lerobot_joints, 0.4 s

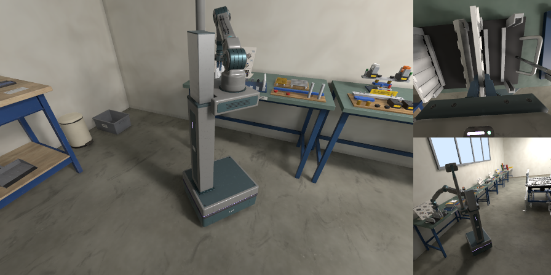R joints -77 54 -15 75 16 55 17, 291 579 133, -2 -1 -100, 66 -75 0, 12. Torso joints 611. Base. Camera -560 -918 569, 36 74 -57, 90 -44 0
{"j1.pos": -76.8, "j2.pos": 53.9, "j3.pos": -15.4, "j4.pos": 74.5, "j5.pos": 16.0, "j6.pos": 54.7, "j7.pos": 16.6, "grip.pos": 11, "t1.pos": 611.0, "forward.pos": 0.0, "left.pos": 0.0, "turn_left.pos": 0.0}

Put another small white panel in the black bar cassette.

{"j1.pos": -77.4, "j2.pos": 53.8, "j3.pos": -15.5, "j4.pos": 76.9, "j5.pos": 16.0, "j6.pos": 51.4, "j7.pos": 16.8, "grip.pos": 0, "t1.pos": 611.0, "forward.pos": -0.1, "left.pos": 0.0, "turn_left.pos": 0.0}
